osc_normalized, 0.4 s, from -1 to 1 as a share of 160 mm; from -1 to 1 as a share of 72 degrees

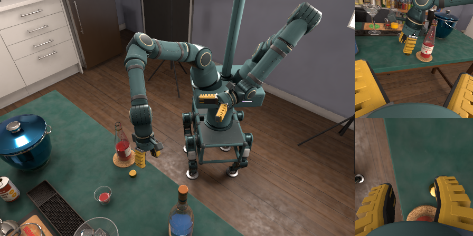R 613 -442 93, 24 7 -97, 72 -69 13, 53. L 471 -202 210, 40 -90 -17, -91 -41 0, 87. Camera 1189 -386 869, -71 7 -70, 7 100 2

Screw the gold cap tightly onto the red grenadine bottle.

[0.100, -0.242, -0.120, -0.051, 0.136, 0.135, -0.19, 0.000, 0.000, 0.000, 0.000, 0.000, 0.000, -1.00]
